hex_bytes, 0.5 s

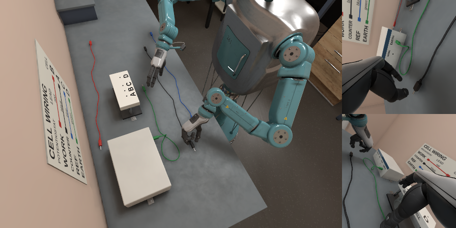R -29 707 598, -13 94 -32, -36 -34 -87, 96, tips 15 -12 123, 21 106 124, 4 106 125. L 138 773 313, 17 87 -47, 94 0 33, 13, tips 15 -28 124, 16 -67 125, 6 -43 74. Base. Camera 1711, 5 87 50, 100 -6 0

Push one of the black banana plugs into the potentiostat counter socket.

8008008008008008000008008008008008008008008008008C583A94679B80B74DDF2800800800800800800800800800800800800
